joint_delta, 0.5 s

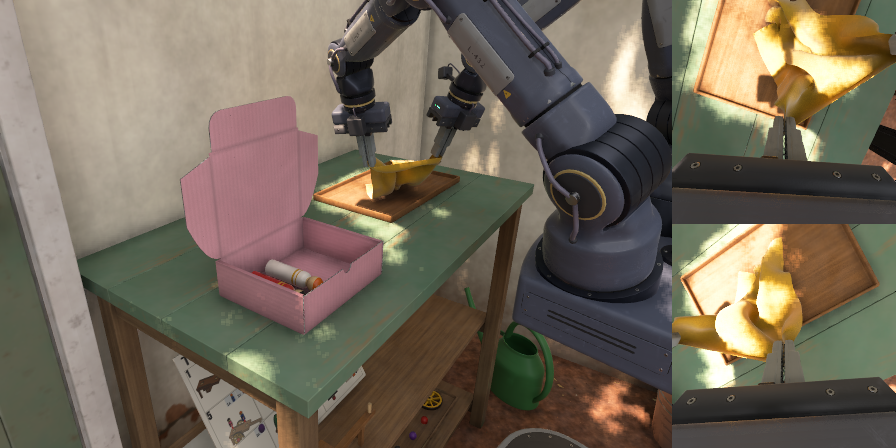R joints -60 42 -48 108 12 28 26, 486 -57 128, 35 3 -94, -24 -96 -13, 2. L joints -7 45 4 77 -9 61 -49, 554 95 122, -2 -25 -97, -90 -42 13, 2. Torso joints 529. Base. Camera -128 836 427, 66 -63 -41, -69 -73 0

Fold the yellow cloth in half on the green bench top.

R502482496497499524499498 L494482490509508504540498
